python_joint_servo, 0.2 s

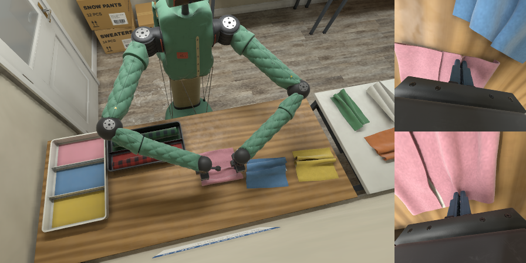R joints 88 28 -109 94 -94 69 -23, 790 -51 15, 0 0 -100, 100 0 0, 4. L joints 76 40 -93 97 77 -79 149, 789 160 15, 0 0 -100, 100 0 0, 3. Torso joints 689. Base. Camera 1080 -156 1272, -42 9 -90, 21 98 1
right.servo_j([1.531, 0.493, -1.910, 1.642, -1.644, 1.211, -0.405])
right.gripper.move(0.004)
left.servo_j([1.327, 0.696, -1.628, 1.701, 1.343, -1.378, 2.606])
left.gripper.move(0.003)
torso.move(0.689)
base.move(0.000, 0.000, 0.000)

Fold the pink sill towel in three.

right.servo_j([1.527, 0.491, -1.911, 1.637, -1.644, 1.210, -0.407])
right.gripper.move(0.001)
left.servo_j([1.325, 0.694, -1.629, 1.696, 1.345, -1.379, 2.603])
left.gripper.move(0.001)
